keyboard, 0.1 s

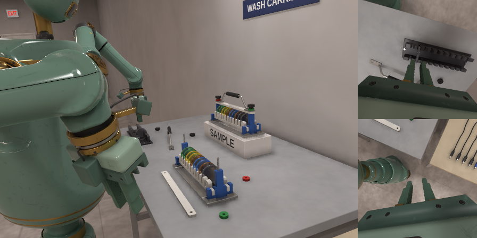R -101 231 399, 17 95 25, 83 0 -56, 26. L -219 316 1316, 0 100 0, -35 1 94, 14. Base. Camera 434, -2 24 97, 100 8 0

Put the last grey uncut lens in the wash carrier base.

L> f8
